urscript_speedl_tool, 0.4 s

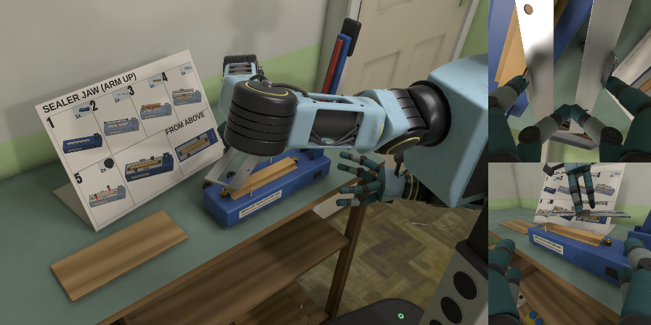R 259 665 803, -98 2 18, 18 -1 98, 112, tips 19 -66 131, 19 66 131, -19 66 131, -19 -66 131. L 30 630 894, 9 96 25, -94 0 33, 79, tips 19 44 131, 19 -52 132, -19 -4 131, -19 6 131. Base. Camera 757, 2 62 79, 100 -4 0

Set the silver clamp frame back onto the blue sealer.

speedl(in_tool([0.000, 0.000, 0.000, 0.00, 0.00, 0.00]), a=5) # right
rq_move(0) # right
set_thumb([0.000, 0.000, 0.000]) # right
set_index([0.000, 0.000, 0.000]) # right
set_middle([0.000, 0.000, 0.000]) # right
set_ring([0.000, 0.000, 0.000]) # right
speedl(in_tool([0.031, -0.054, -0.008, 0.11, 0.02, 0.41]), a=5) # left
rq_move(107) # left
set_thumb([0.000, 0.000, 0.000]) # left
set_index([0.000, 0.000, 0.000]) # left
set_middle([0.000, 0.000, 0.000]) # left
set_ring([0.000, 0.000, 0.000]) # left
set_base([0.000, 0.000, 0.000])
